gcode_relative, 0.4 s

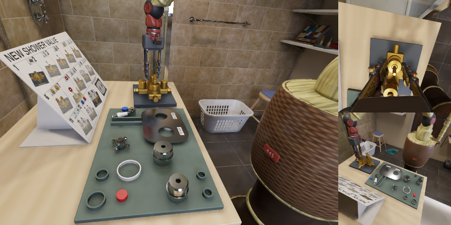R 511 -504 100, 0 1 -100, -99 -16 0, 37. Camera 631 310 372, -23 -83 -51, -97 22 8

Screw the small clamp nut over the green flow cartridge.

G91 G1 X0.4 Y-0.2 Z-0.2 A-0.3 B-0.1 C-32.4 S30.9
